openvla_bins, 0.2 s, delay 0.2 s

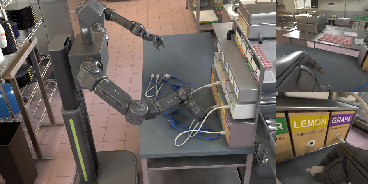R 364 137 1773, 44 47 76, 64 44 -64, 3, tips 11 29 104, 14 52 105, 5 36 54, -8 34 48, -18 34 44. L 153 -293 2135, 47 88 -2, -77 41 -49, 17, tips 13 -19 104, 13 -60 105, 5 -37 62, -8 -34 56, -18 -33 50. Base. Camera 1178, -9 -83 -55

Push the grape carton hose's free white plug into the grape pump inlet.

128 120 123 146 140 135 0 128 128 128 128 128 128 128 128 128 128 128 128 128 128 128 128 128 128 128 128 128 54 128 128 128 128 128 128 128 128 128 128 128 128 128 128 128 128 128 128
